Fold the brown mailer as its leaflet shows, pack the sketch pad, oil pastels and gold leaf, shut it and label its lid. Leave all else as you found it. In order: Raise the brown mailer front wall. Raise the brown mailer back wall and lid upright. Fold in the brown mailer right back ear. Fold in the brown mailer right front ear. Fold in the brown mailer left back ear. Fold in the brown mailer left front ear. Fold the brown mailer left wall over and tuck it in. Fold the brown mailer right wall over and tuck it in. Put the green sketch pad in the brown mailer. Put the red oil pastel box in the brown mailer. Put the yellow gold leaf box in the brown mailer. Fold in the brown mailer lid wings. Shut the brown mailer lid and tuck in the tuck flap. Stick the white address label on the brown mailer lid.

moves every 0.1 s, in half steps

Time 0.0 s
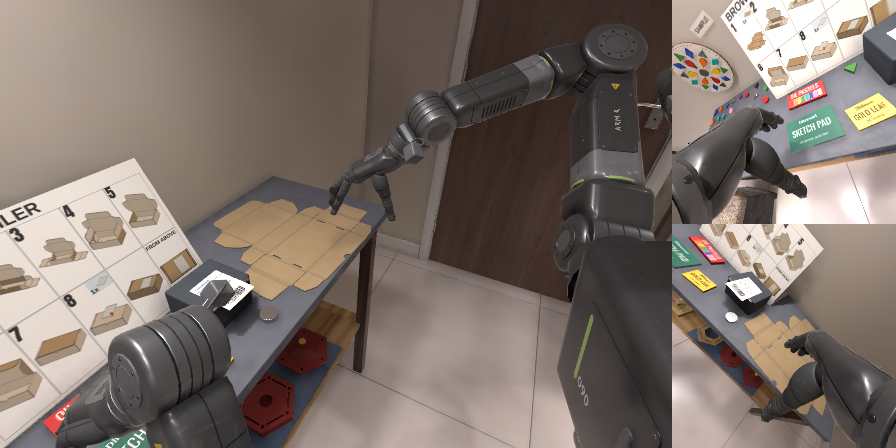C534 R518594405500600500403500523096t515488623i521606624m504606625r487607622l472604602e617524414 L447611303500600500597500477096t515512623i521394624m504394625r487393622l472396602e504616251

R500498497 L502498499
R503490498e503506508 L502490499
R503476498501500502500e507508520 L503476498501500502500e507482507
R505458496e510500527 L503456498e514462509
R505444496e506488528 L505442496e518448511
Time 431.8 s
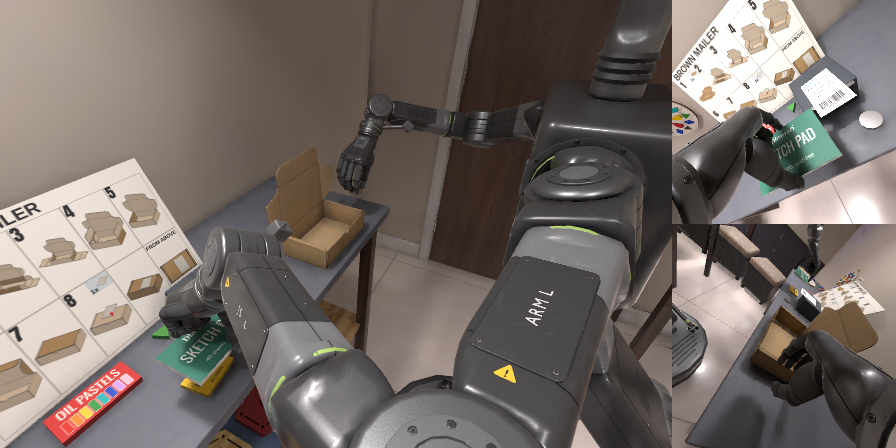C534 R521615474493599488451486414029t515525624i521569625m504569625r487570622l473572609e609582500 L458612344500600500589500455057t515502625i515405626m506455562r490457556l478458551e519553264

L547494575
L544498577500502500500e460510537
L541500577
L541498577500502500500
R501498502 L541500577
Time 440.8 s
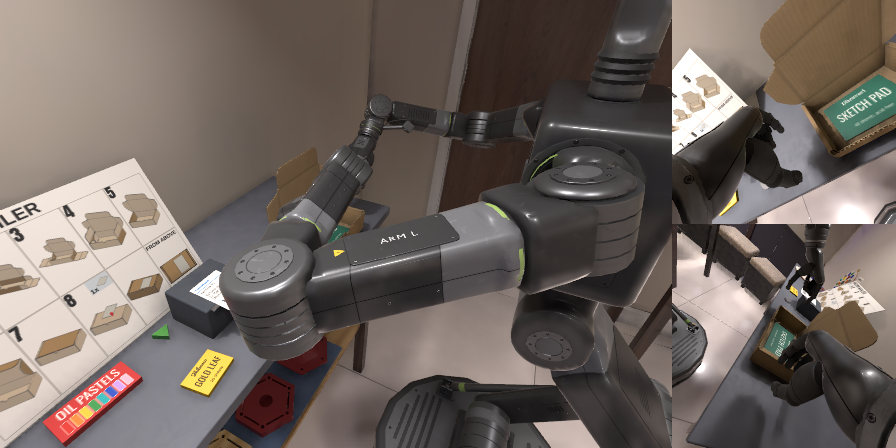C534 R521615474493599488451486414029t515525624i521569625m504569625r487570622l473572609e609582500 L487613402500600500588500452046t515495625i515412626m506456574r490460566l479461560e490566315

L462488399
L456492401
L451498402500502500500e539474393
L450502400
L450500400500504500500
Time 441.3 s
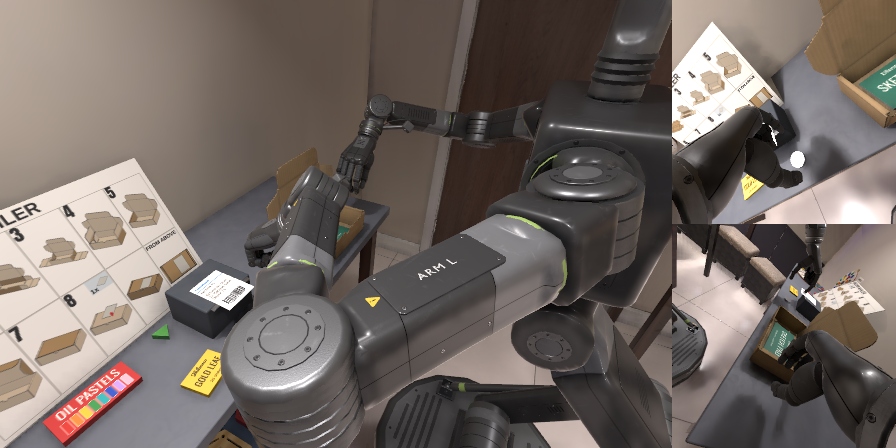C534 R521615474493599488451486414029t515525624i521569625m504569625r487570622l473572609e609582500 L476613379500600500587500451046t515495625i515412626m506456574r490460566l479461560e498561290

L448498402
L448498402
L450500403500502500500
L448500404
L443502411500504500500
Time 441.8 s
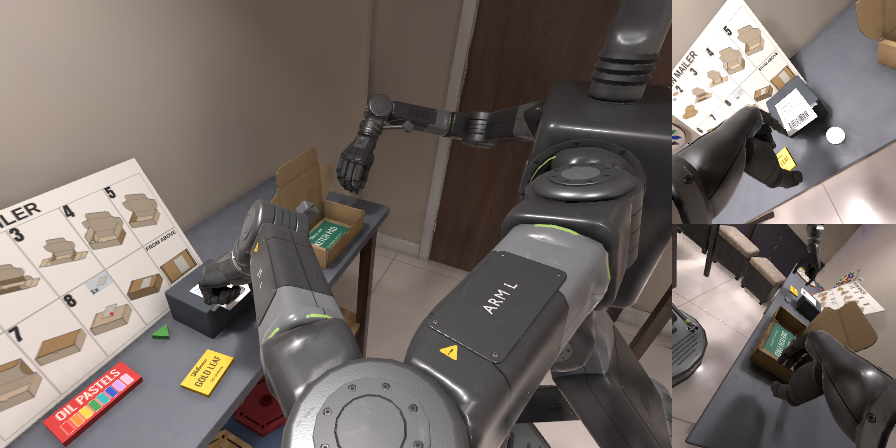C534 R521615474493599488451486414029t515525624i521569625m504569625r487570622l473572609e609582500 L464613356501600500586499450046t515495625i515412626m506456574r490460566l479461560e511556271

L434504419
L424510432
L413514445
L408516451e487500512
L406516452
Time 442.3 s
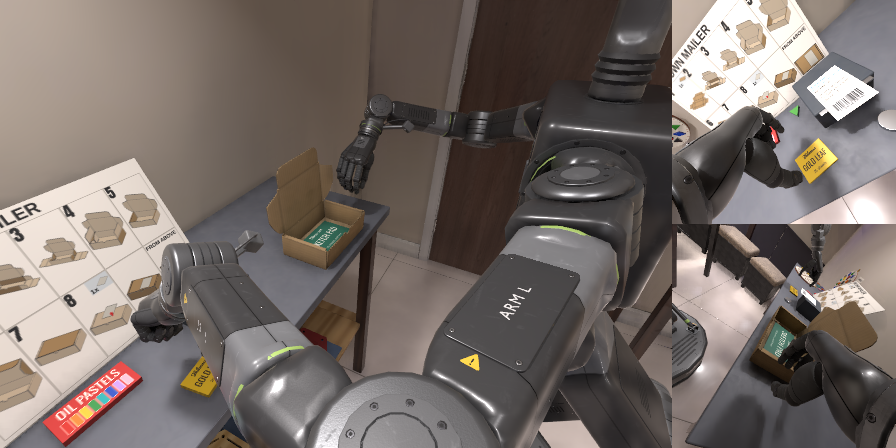C534 R521615474493599488451486414029t515525624i521569625m504569625r487570622l473572609e609582500 L444616341501600500586499448046t515495625i515412626m506456574r490460566l479461560e514555268

L408514451
L408518451
L406522459
L406528469
L405534478
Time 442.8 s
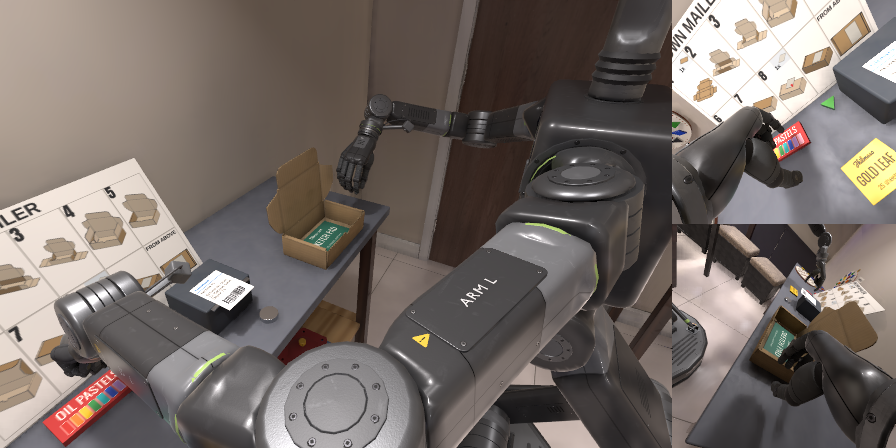C534 R521615474493599488451486414029t515525624i521569625m504569625r487570622l473572609e609582500 L422622332501600500586499448046t515495625i515412626m506456574r490460566l479461560e507558276

L410536481
L433538489
L460536497
L486524501
hold
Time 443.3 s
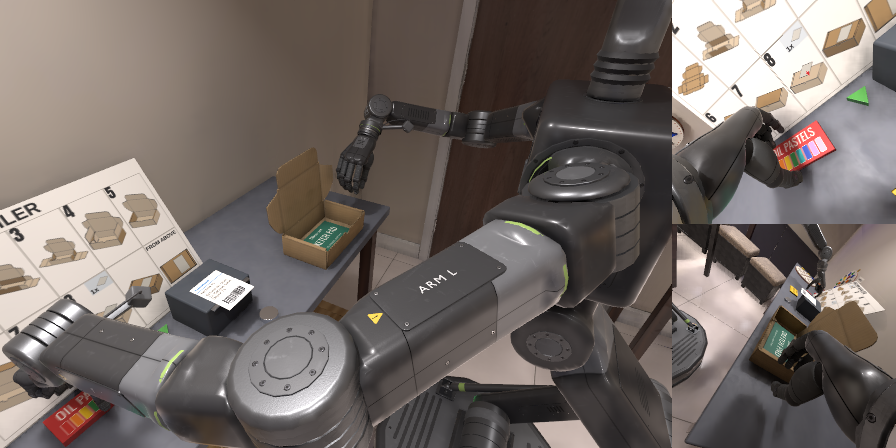C534 R521615474493599488451486414029t515525624i521569625m504569625r487570622l473572609e609582500 L409630330501600500586499448046t515495625i515412626m506456574r490460566l479461560e500564288

hold
hold
hold
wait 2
L502494503
L504494505
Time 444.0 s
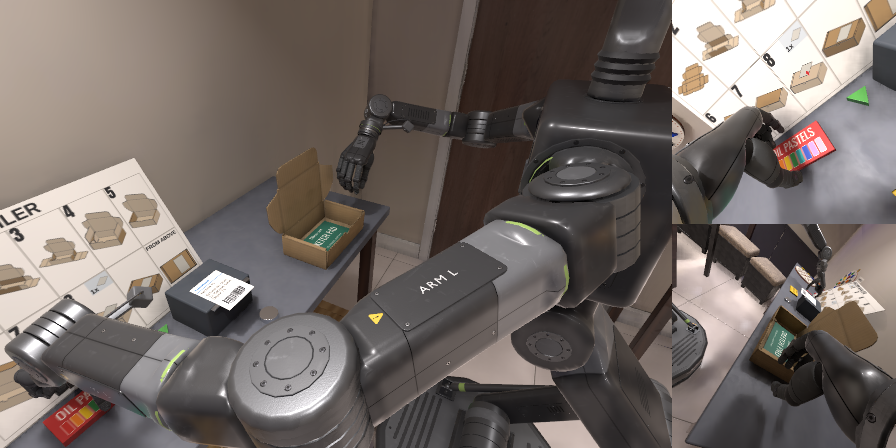C534 R521615474493599488451486414029t515525624i521569625m504569625r487570622l473572609e609582500 L409630330501600500586499449046t515495625i515412626m506456574r490460566l479461560e500564288

hold
hold
hold
L502502499
L502508499
L503514500
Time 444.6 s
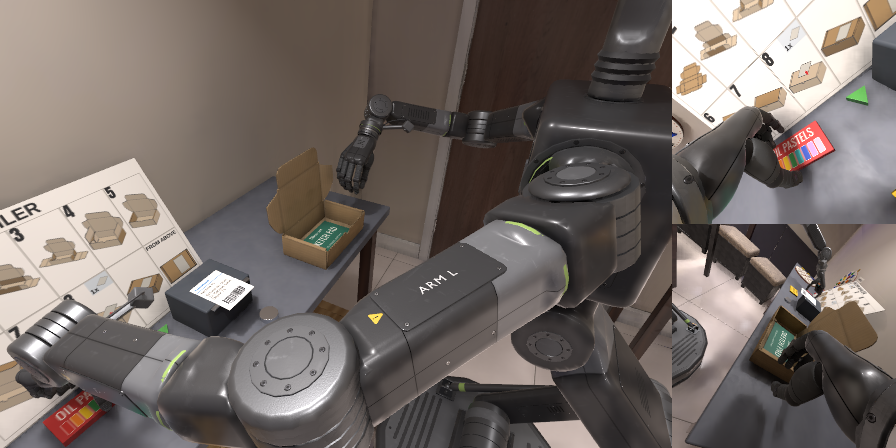C534 R521615474493599488451486414029t515525624i521569625m504569625r487570622l473572609e609582500 L409631330501600500586499449046t515495625i515412626m506456574r490460566l479461560e500565288

L503516500
L502520499
L500520497
L502516499
L503510500
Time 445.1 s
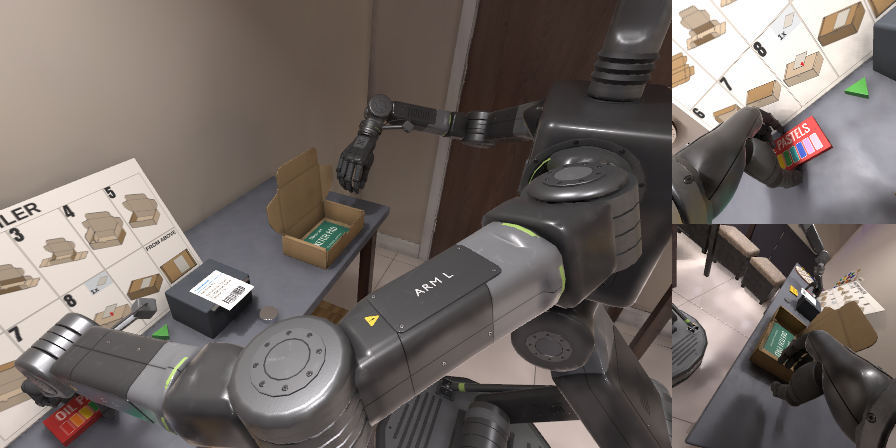C534 R521615474493599488451486414029t515525624i521569625m504569625r487570622l473572609e609582500 L409636330501600500586499448046t515495625i515412626m506456574r490460566l479461560e499567290

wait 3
Lt500497500i500504500
hold
Lt500497500i500504500
Lt500497500i500505500
Lt500497500i500505500
Lt500497500i500505500
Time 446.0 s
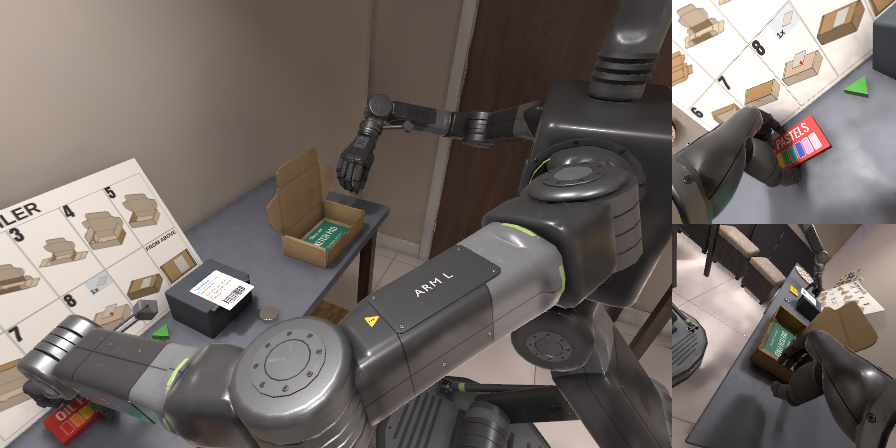C534 R521615474493599488451486414029t515525624i521569625m504569625r487570622l473572609e609582500 L409636330501600500586500449039t515491625i515417625m506456574r490460566l479461560e499567290

Lt500497500i500505500
Lt500497500
Lt500501500i501501500
Lt500492499i501509499m500500499r500500498l500500498
Lt501484498i502517498m500500497r500500497
Lt501478497i502522496r500500497l501500497
Lt501480497m500500497r500500497
Lt501478497i502524496m500500497r500500497l501499497
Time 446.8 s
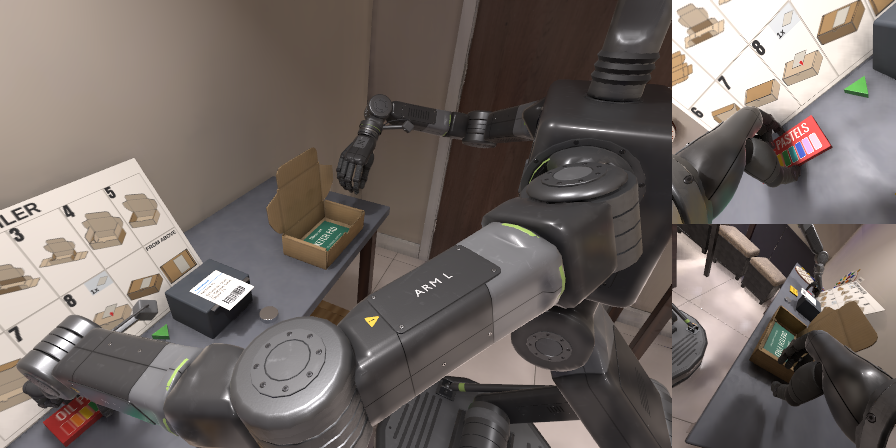C534 R521615474493599488451486414029t515525624i521569625m504569625r487570622l473572609e609582500 L409636330500600500586500449034t515488624i515420625m506456570r490460562l479461557e499567290

Lm500500497r500500497
Lm500500497r500500497l500500498
Lm500500497r500499497l500500498
hold
Lt501477496m500500497r500499498l500499498
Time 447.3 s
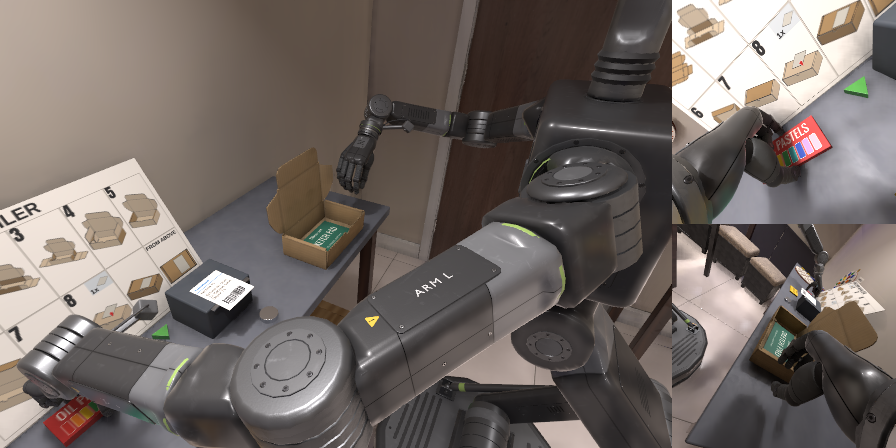C534 R521615474493599488451486414029t515525624i521569625m504569625r487570622l473572609e609582500 L409636330500600500586500448034t515488624i515421625m506456566r490459558l479460553e499567290

hold
L502494499
L503488500m500499498r500499498l500499499
L503480500e499486496
L504474502
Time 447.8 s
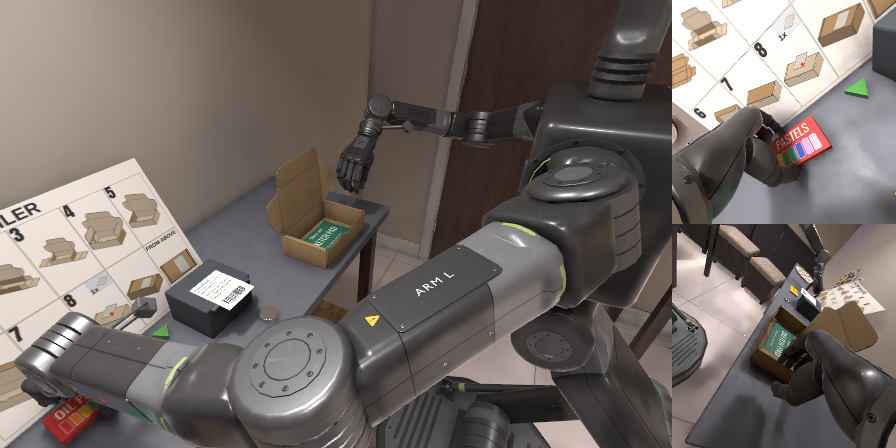C534 R521615474493599488451486414029t515525624i521569625m504569625r487570622l473572609e609582500 L410635330501600500586499449035t515488624i515421625m506455563r490458556l478458551e499566289

L506472501
L510472497
L512472496
L515472497
L513474498
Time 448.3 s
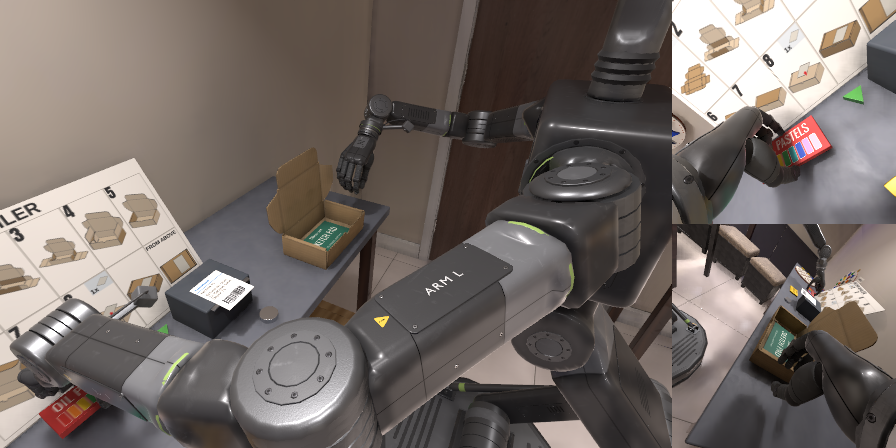C534 R521615474493599488451486414029t515525624i521569625m504569625r487570622l473572609e609582500 L412629329500600500586500449035t515488624i515421625m506455562r490458556l478458551e501563286

L512478496
L509482499
L507484500
hold
hold
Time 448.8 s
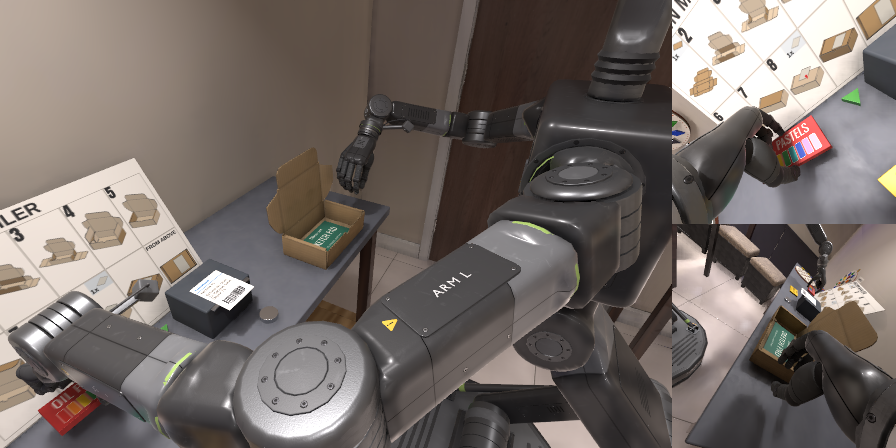C534 R521615474493599488451486414029t515525624i521569625m504569625r487570622l473572609e609582500 L413626329501600500586499449035t515488624i515421625m506455562r490458556l478458551e502561283

L503496500
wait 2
L519490499
L536482499
L558472498
L570466498
L579462497
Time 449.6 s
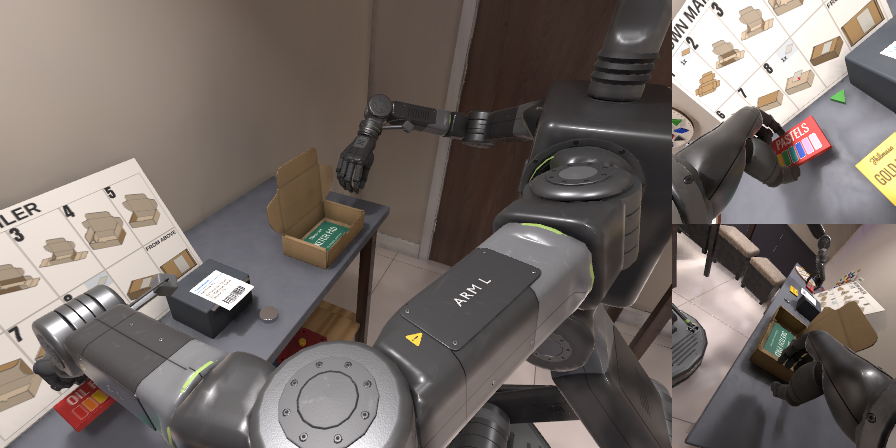C534 R521615474493599488451486414029t515525624i521569625m504569625r487570622l473572609e609582500 L422622328500600500586500449035t515488624i515421625m506455562r490458556l478458551e508558275

L579464500
L577466511
L573470526
L569476541500498500500
L568480550
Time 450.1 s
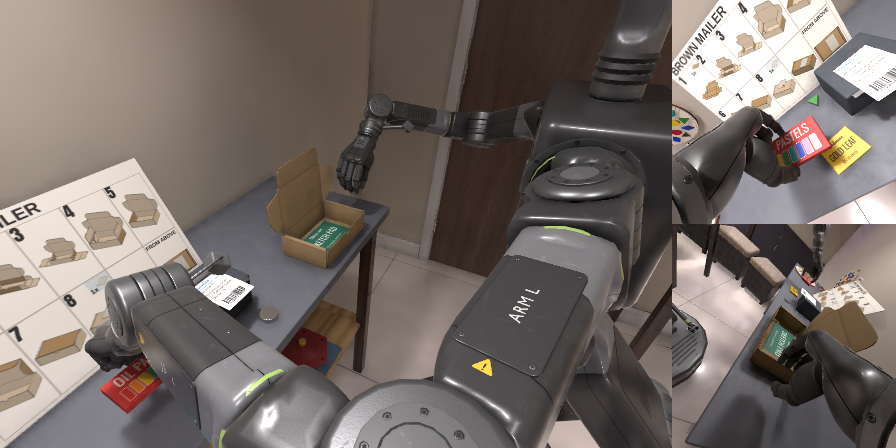C534 R521615474493599488451486414029t515525624i521569625m504569625r487570622l473572609e609582500 L439615332500600500586500449035t515488624i515421625m506455562r490458556l478458551e516554266

L568484552
L566486551
L568486552500498497500
L565484556
L559486564e482500516
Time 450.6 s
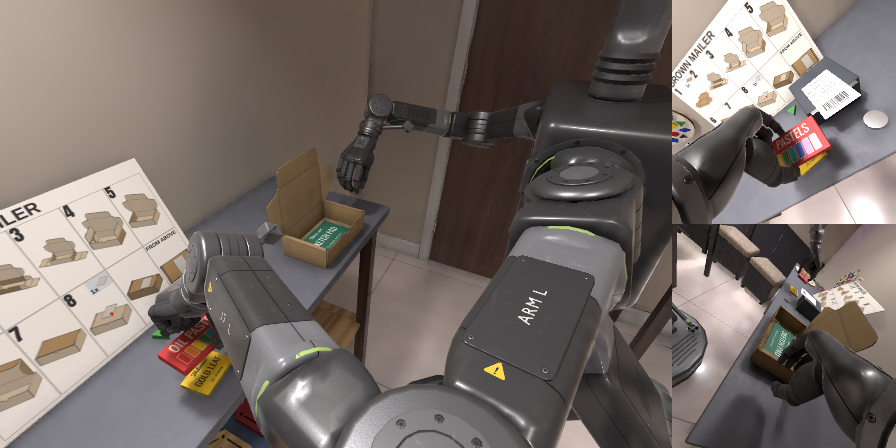C534 R521615474493599488451486414029t515525624i521569625m504569625r487570622l473572609e609582500 L455612344501600500587499450035t515488624i515421625m506455562r490458556l478458551e517554266

L548492569500500500500
L541494577
L540498579500498500500
L540496579
L541498577
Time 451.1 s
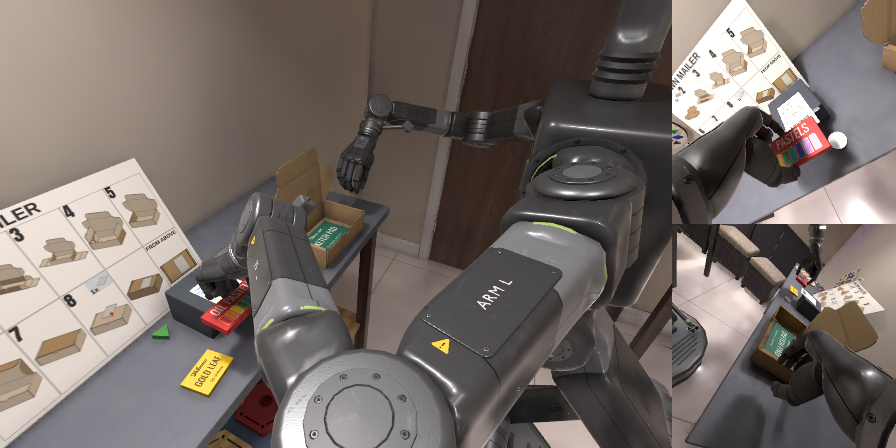C534 R521615474493599488451486414029t515525624i521569625m504569625r487570622l473572609e609582500 L464611360501600500587500451035t515488624i515421625m506455562r490458556l478458551e509556274

L540498575e457512556
L538500576
L537498575
L540498575500498500500
L544498574
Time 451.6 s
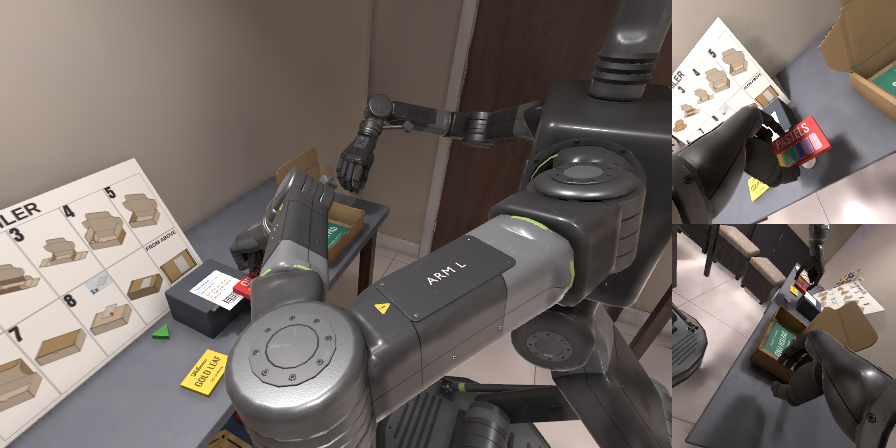C534 R521615474493599488451486414029t515525624i521569625m504569625r487570622l473572609e609582500 L473612380501600500587499452035t515488624i515421625m506455562r490458556l478458551e499560288

L545498576
L545498579e467512583
L542498578
L536500577
L534504577
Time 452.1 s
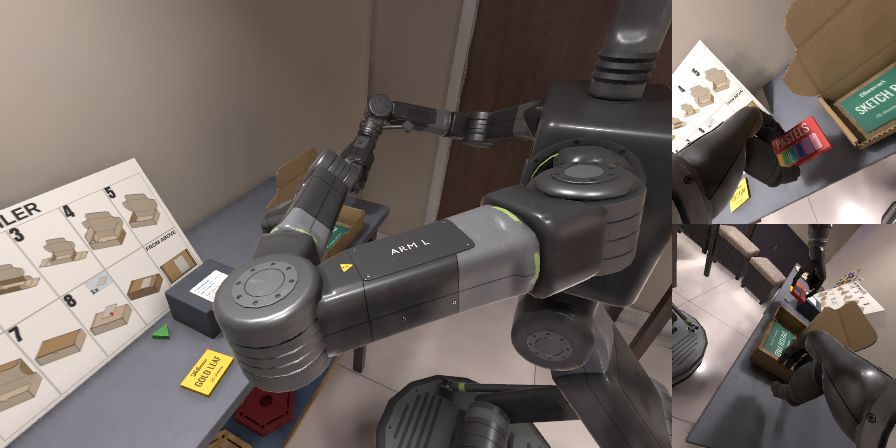C534 R521615474493599488451486414029t515525624i521569625m504569625r487570622l473572609e609582500 L483612398501600500588499452035t515488624i515421625m506455562r490458556l478458551e491564308

L530506575
L531506577e490510589
L529504578
L530504579
L531504577
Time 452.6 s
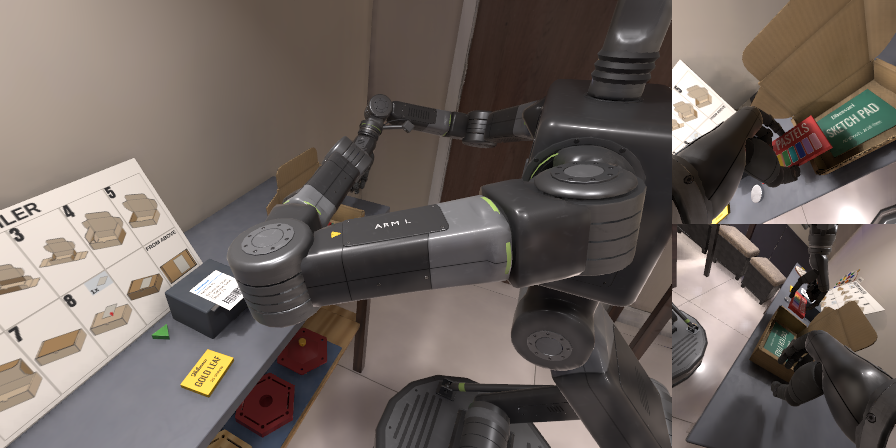C534 R521615474493599488451486414029t515525624i521569625m504569625r487570622l473572609e609582500 L489614417501600500588499452035t515488624i515421625m506455562r490458556l478458551e489567328

L531506577
L531506577e512504585
L529512578
L523524572
L516540563
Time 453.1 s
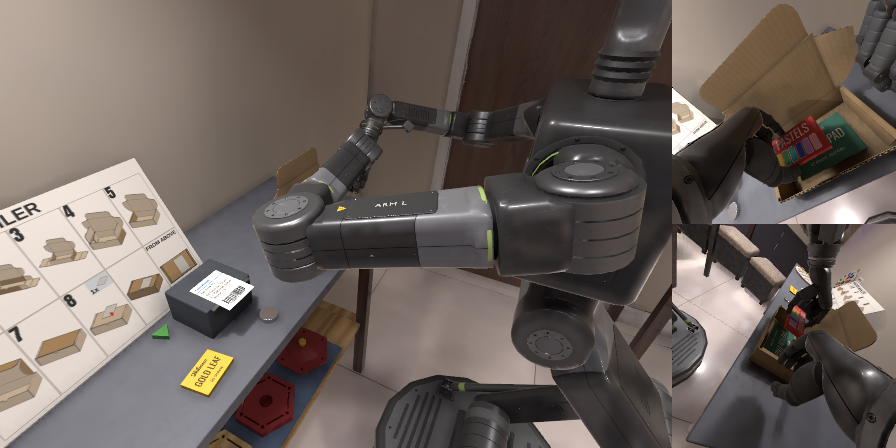C534 R521615474493599488451486414029t515525624i521569625m504569625r487570622l473572609e609582500 L496617436501600499588499452035t515488624i515421625m506455562r490458556l478458551e492569348

L512542551
L509532536
L506520518
L504514505
L503516498
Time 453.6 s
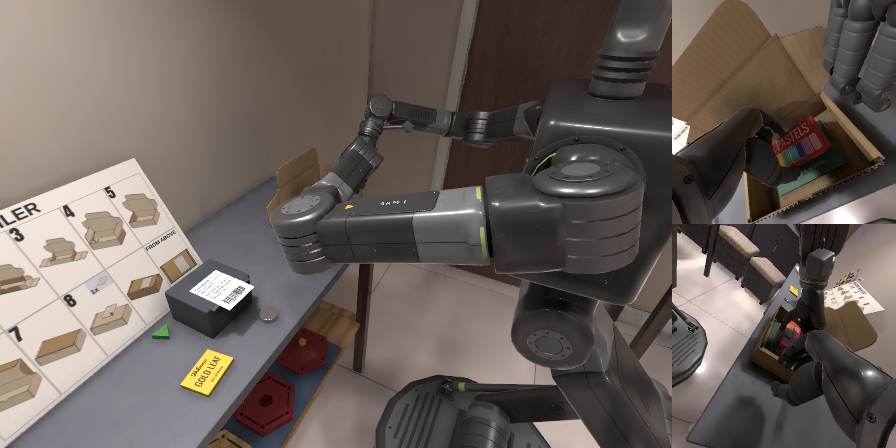C534 R521615474493599488451486414029t515525624i521569625m504569625r487570622l473572609e609582500 L498625444501600500588499452035t515488624i515421625m506455562r490458556l478458551e496573355

L502520496e501506502
L500524497
L499522498
L500524497
L500524497
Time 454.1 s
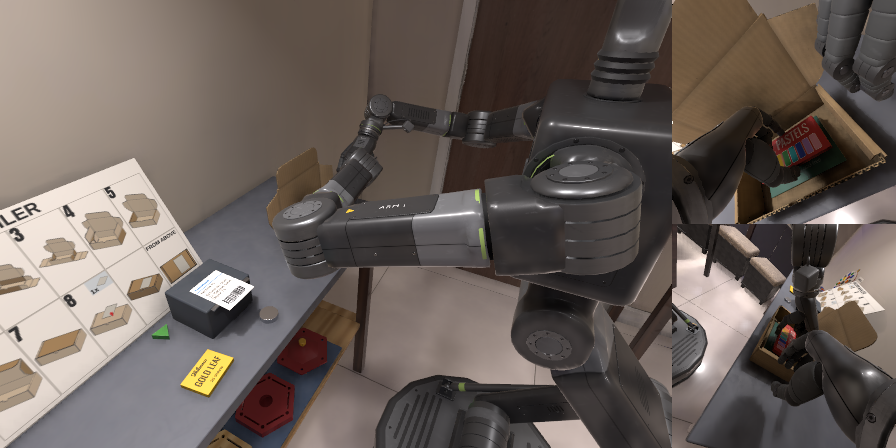C534 R521615474493599488451486414029t515525624i521569625m504569625r487570622l473572609e609582500 L498630444501600500588499452035t515488624i515421625m506455562r490458556l478458551e496576355

L500522497
L500514497
hold
hold
L500502497t500483498i502518497r500499500
Lt500494500i501506500r500499500
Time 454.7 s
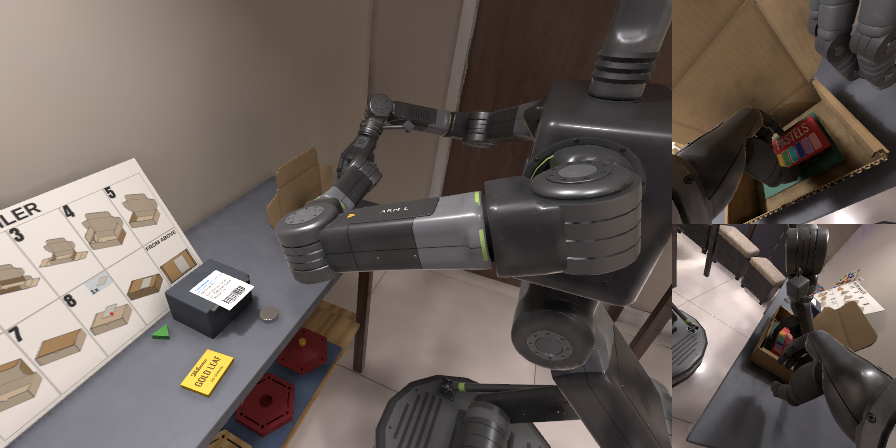C534 R521615474493599488451486414029t515525624i521569625m504569625r487570622l473572609e609582500 L498634444500600500588500452035t515488624i514421625m506455562r490458556l478458551e497578355

Lt500501500i500499500r500501500
Lt500501500r500501500
Lt500501500i500498500
Lt500502500i500498500
Lt500505500i500494500m500500502r500500501l500501501
Lt500507500i500491500m500501506r500502503l500502504
Li501490500m500502507r500501506l500501503
Lt500501500i501494500m500501507r500501504l501501505
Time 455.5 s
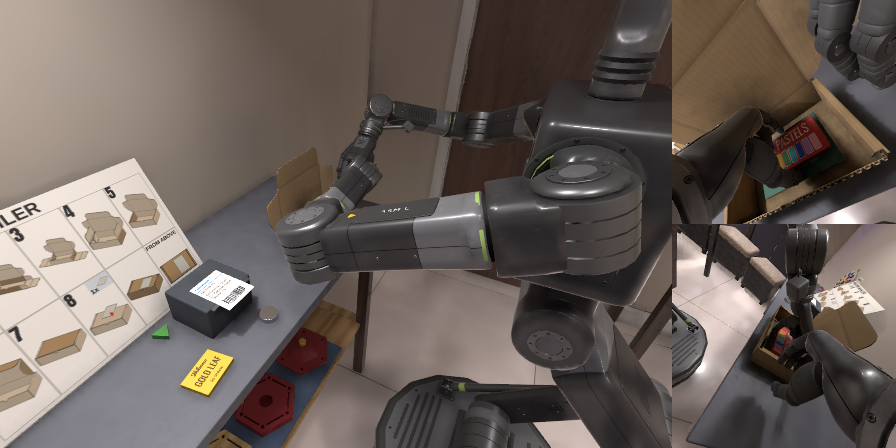C534 R521615474493599488451486414029t515525624i521569625m504569625r487570622l473572609e609582500 L497634444500600500588500452047t515495625i515410625m506457568r490460560l478460554e497578355

L503498498i500501500m500500505
L503492498m500499504r500500502l501501504
L503482498l500500502
L500476497i500501500r500500502l500500502
L500474497r500500502
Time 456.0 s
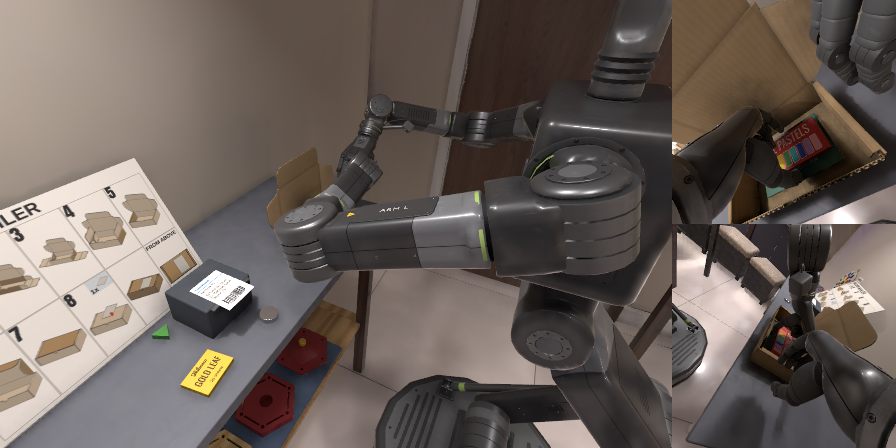C534 R521615474493599488451486414029t515525624i521569625m504569625r487570622l473572609e609582500 L498632444501600500588499452047t515495625i515411625m506456574r490460563l479461559e497577355

L501468494t500499500r500500502
L501454492e490474500
L502438476
L499430458
L495438435500498500500
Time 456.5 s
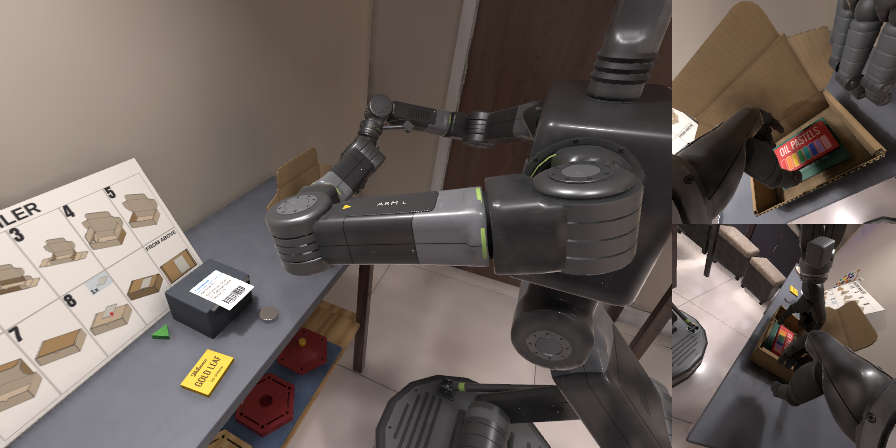C534 R521615474493599488451486414029t515525624i521569625m504569625r487570622l473572609e609582500 L498622441500600500588500452046t515495625i515412625m506456574r490460565l479461560e494571352

L486454419
L478474408500496500500e479482416
L471486405500496500500
L470492403499496498500
L471492402499496498500
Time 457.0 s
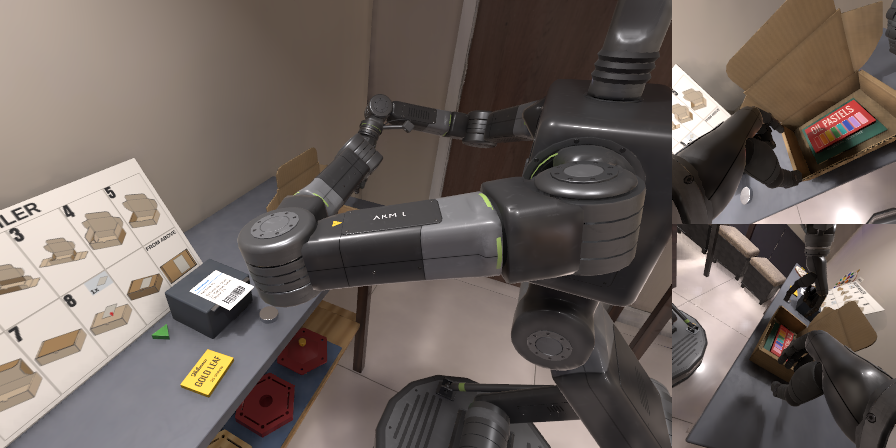C534 R521615474493599488451486414029t515525624i521569625m504569625r487570622l473572609e609582500 L493614420500600500589500455046t515495625i515412625m506456574r490460565l479461560e490568333

L472492400499496498500
L472492400500496500500e505484398
Re500494503 L472492400500494500500
L468492402
L465496407500494500500
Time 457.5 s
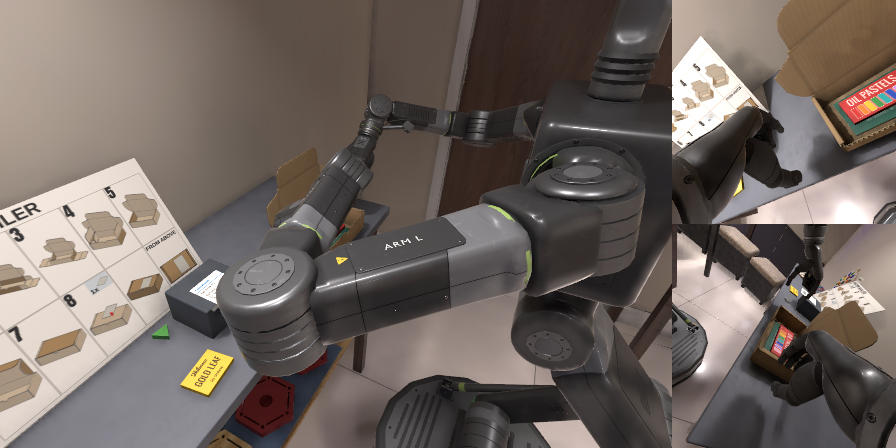C534 R521615474493599488451486414029t515525624i521569625m504569625r487570622l473572609e609581501 L486613397500600501591500458046t515495625i515412625m506456574r490460565l479461560e491564308

L459500409497494500500
L455498411500494500500
L454498410500494500500
L455500407500494500500
L455500407500494500500
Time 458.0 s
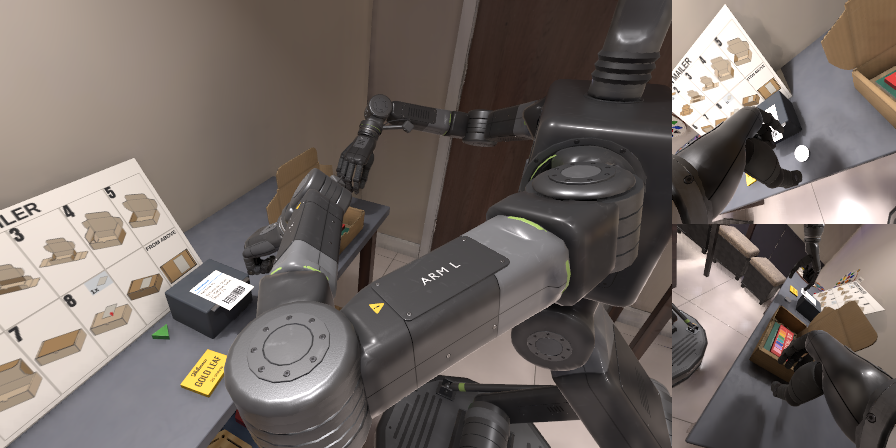C534 R521615474493599488451486414029t515525624i521569625m504569625r487570622l473572609e609581501 L475613375501600500593499462046t515495625i515412625m506456574r490460565l479461560e500561286

L451498409500494500500e548472426
L450498410500492500500
L451500415
L451506419500494500500
L449522426
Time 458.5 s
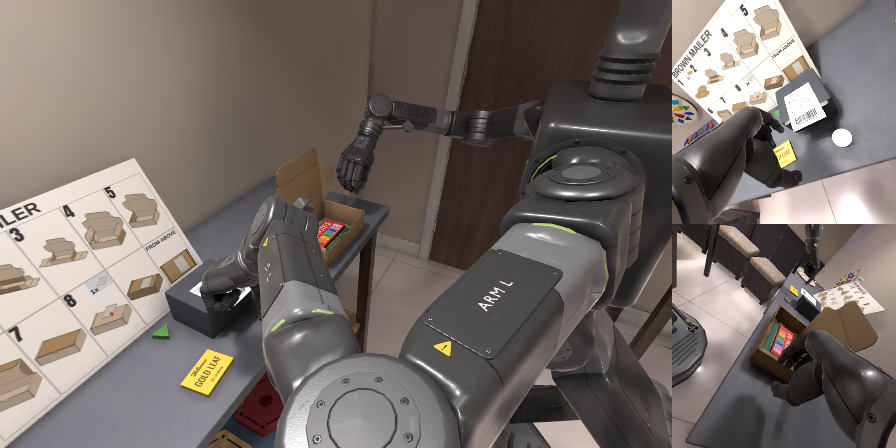C534 R521615474493599488451486414029t515525624i521569625m504569625r487570622l473572609e609581501 L464614355501600500594499467046t515495625i515412625m506456574r490460565l479461560e511556271

L445542434
L444560447
L452566461
L468562479
L481550491
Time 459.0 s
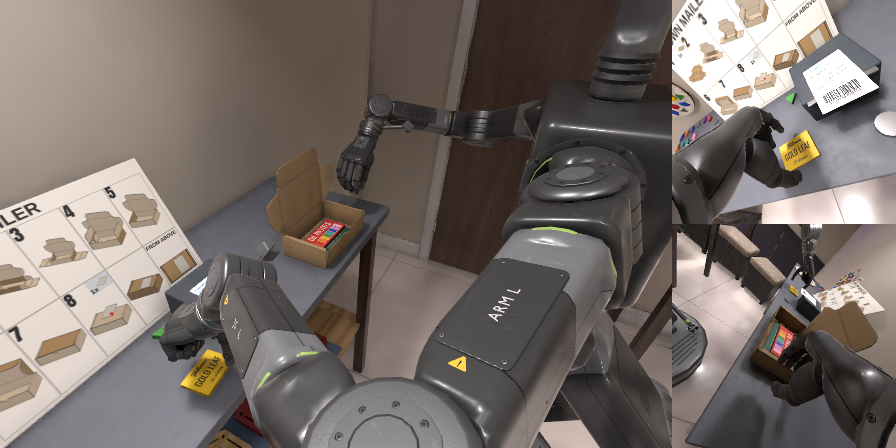C534 R521615474493599488451486414029t515525624i521569625m504569625r487570622l473572609e609581501 L452627343501600500595499468046t515495625i515412625m506456574r490460565l479461560e514557269

L493528497
L500510500
hold
hold
L501500502
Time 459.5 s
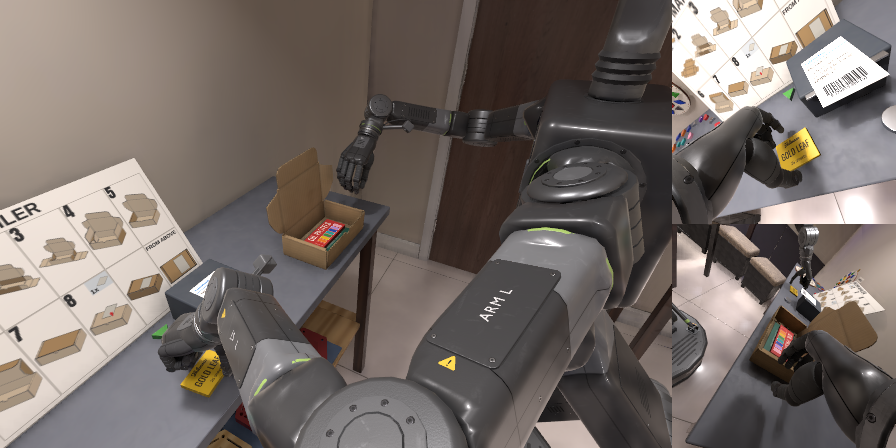C534 R521615474493599488451486414029t515525624i521569625m504569625r487570622l473572609e609581501 L451631343501600500595499468046t515495625i515412625m506456574r490460565l479461560e513559270

L500504503
L500512503
L500516503
L500518503
L500518503
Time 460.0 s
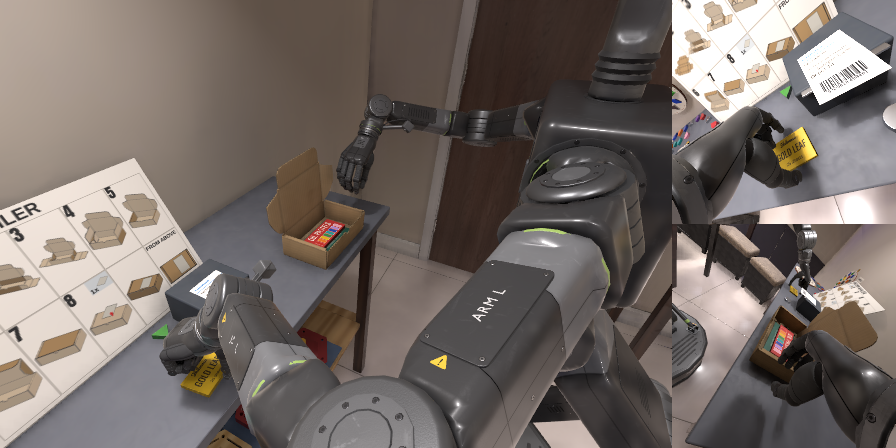C534 R521615474493599488451486414029t515525624i521569625m504569625r487570622l473572609e609581501 L450634343501600500595499468046t515495625i515412625m506456574r490460565l479461560e512560271

L500514503
L500510500
L500504500
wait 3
Lt500496500i500505500
hold
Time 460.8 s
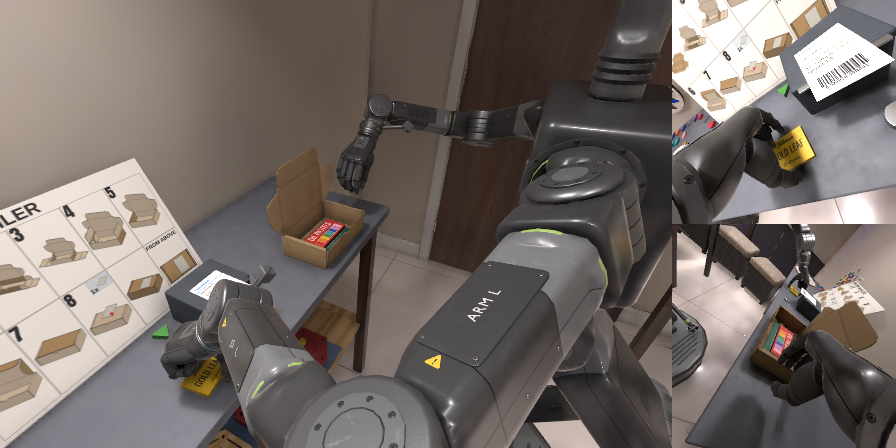C534 R521615474493599488451486414029t515525624i521569625m504569625r487570622l473572609e609581501 L450636344501600500595499468044t515494625i515413625m506456574r490460565l479461560e512561271

Lt500496500i500505500
Lt500497500i500505500
Lt500497500i500505500
Lt500497500i500505500
Lt500497500i500505500
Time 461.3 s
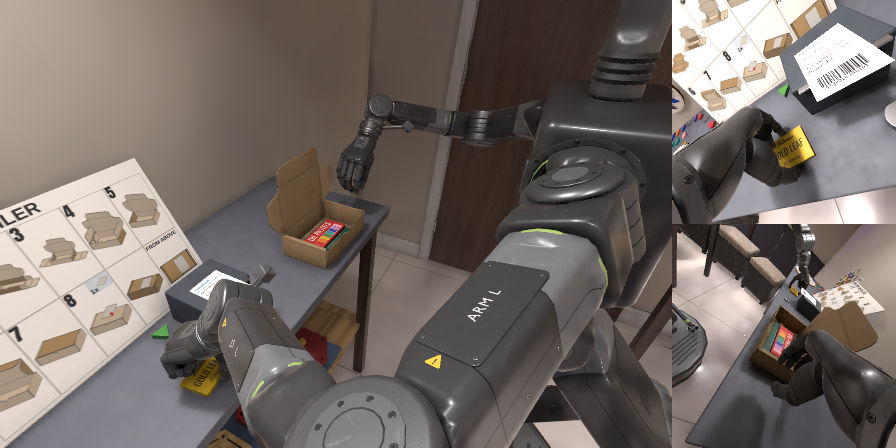C534 R521615474493599488451486414029t515525624i521569625m504569625r487570622l473572609e609581501 L450636344501600500595499468035t515488625i514421625m506456574r490460565l479461560e512561271

Lt500496500i500505500
Li501504500
Lt501490499i502510499m500500498r500500498l500500498
Lt501484498i502517497m500500497r500500497
Lt501484498m500500497l501500497
Lt501482498i501519497m500500497r500500497
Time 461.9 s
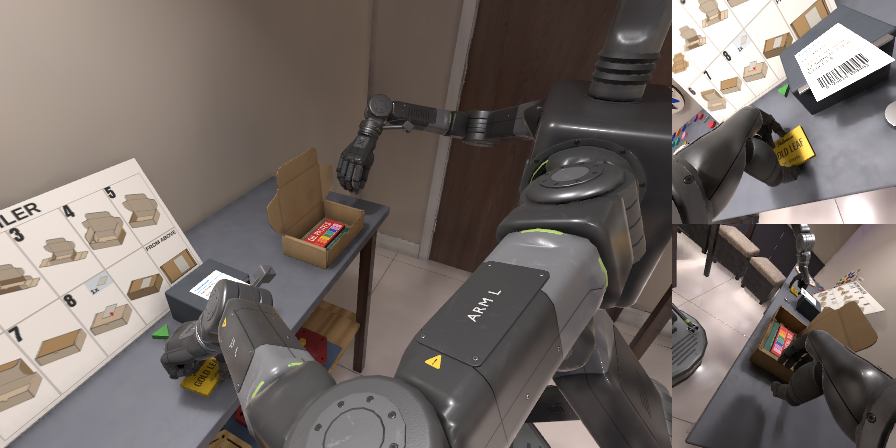C534 R521615474493599488451486414029t515525624i521569625m504569625r487570622l473572609e609581501 L450636344501600500595499468032t515487624i515422625m506456571r491460563l479461557e512561271

Lt501482497m500500497r500500497l501499497
Li502518497m500500497
L502500499m500500497r500500497l500500498
Lm500500497l500500498
hold
Lm500500497r499499498l500499498
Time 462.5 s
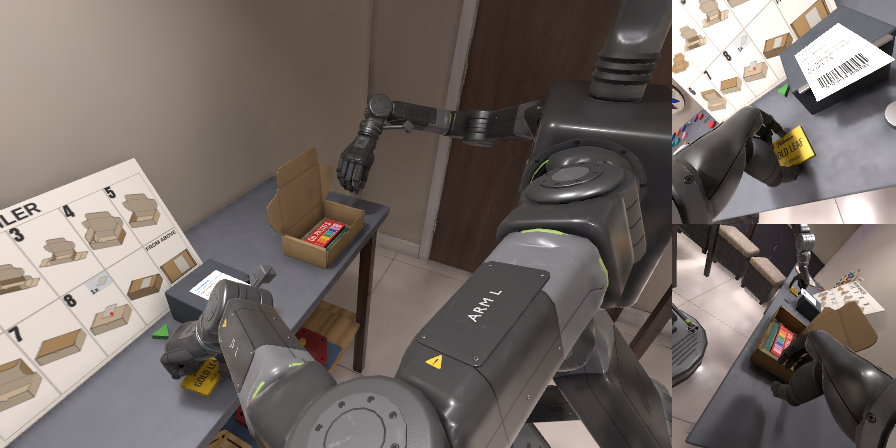C534 R521615474493599488451486414029t515525624i521569625m504569625r487570622l473572609e609581501 L450636343501600500595500468032t515486624i515423625m506456566r491460558l479460553e512561271

hold
hold
L502494499m500499499r500498499l500499499
L502488499
L502480499
